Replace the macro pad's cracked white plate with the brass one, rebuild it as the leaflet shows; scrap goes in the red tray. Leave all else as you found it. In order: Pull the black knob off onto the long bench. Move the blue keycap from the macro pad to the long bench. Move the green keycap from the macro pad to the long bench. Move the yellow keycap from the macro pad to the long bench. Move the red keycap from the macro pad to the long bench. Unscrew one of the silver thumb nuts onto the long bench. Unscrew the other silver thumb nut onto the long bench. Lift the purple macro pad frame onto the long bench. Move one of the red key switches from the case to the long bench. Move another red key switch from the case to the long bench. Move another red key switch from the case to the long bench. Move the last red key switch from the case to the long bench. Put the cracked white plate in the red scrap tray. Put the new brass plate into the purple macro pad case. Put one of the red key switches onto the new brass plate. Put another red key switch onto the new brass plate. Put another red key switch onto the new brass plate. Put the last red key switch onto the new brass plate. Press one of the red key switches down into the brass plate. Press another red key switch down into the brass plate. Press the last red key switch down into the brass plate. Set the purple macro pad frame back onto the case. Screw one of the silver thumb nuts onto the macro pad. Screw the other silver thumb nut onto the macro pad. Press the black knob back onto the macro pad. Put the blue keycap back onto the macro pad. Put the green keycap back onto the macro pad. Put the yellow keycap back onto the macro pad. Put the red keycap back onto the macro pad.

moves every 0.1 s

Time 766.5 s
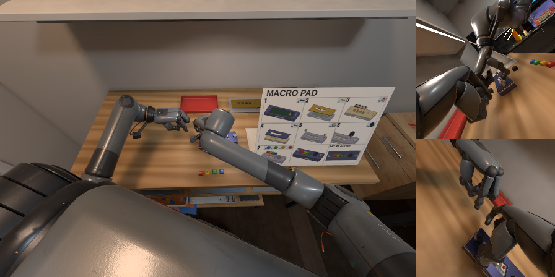C556 R495642354497600505455494589029t517515608i527577609m506544575r487540567e574599273 L477635356549587507414550492000t523456581i523453624m506456575r487459567e417614269 E522556

Rt500505500i499495500
Rt500505500i499495500
Ri499495500
Ri499495500
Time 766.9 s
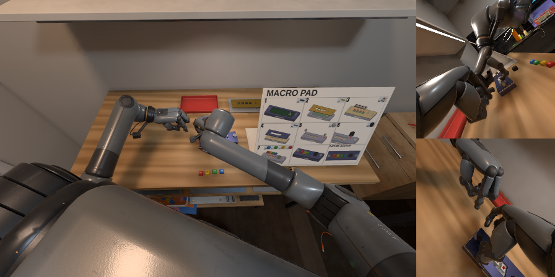C556 R495642354497600505455494589020t517521608i526571609m506544575r487540567e574599273 L477635356549587507414550492000t523456581i523453624m506456575r487459567e417614269 E522556

Rt500502500i499495500
Rt500502500i499495500
Rt500503500i500495500
Rt500504500i500495500
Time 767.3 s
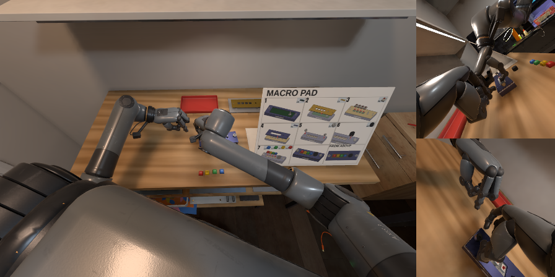C556 R495642354497600505455494589014t517523608i526565609m506544575r487540567e574599273 L477635356549587507414550492000t523456581i523453624m506456575r487459567e417614269 E522556

Rt500504500i500494500
Rt500504500i500494500
Rt500504500i500494500
Rt500504499i500494499
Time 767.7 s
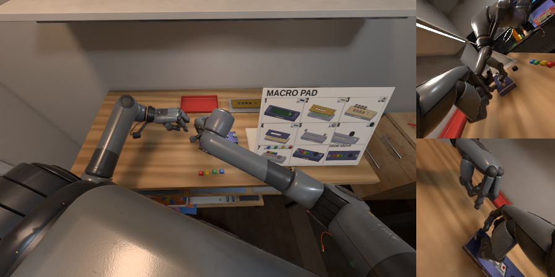C556 R495641354497600505455494589006t517528608i525558609m506544575r487540567e574599273 L477635356549587507414550492000t523456581i523453624m506456575r487459567e417614269 E522556

Rt500504499i499494499
Rt500504500i499495500
Rt500504500
Rt500505500i500498500
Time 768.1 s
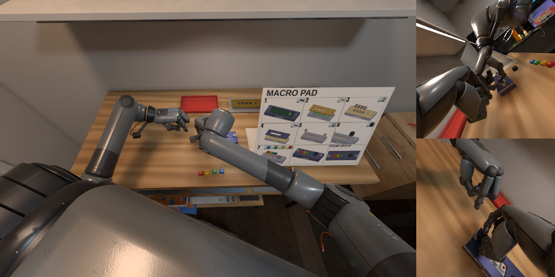C556 R495641354497600505455494589000t517532608i524551609m506544575r487540567e574599273 L477635356549587507414550492000t523456581i523453624m506456575r487459567e417614269 E522556

Rt501505500
Rt501505500
Rt500505500
Rt500505500
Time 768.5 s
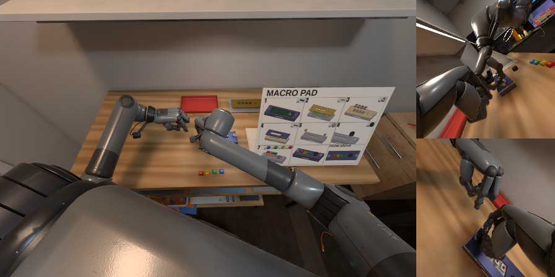C556 R495641354497600505455494589000t517537608i524551609m506544575r487540567e574599273 L477635356549587507414550492000t523456581i523453624m506456575r487459567e417614269 E522556

Rt500505500
Rt501502499i500497499
Rt501505497i499494497m500500498r500500498
Rt502508494i499491494m500500497r500500497
Rt502510494i499491493
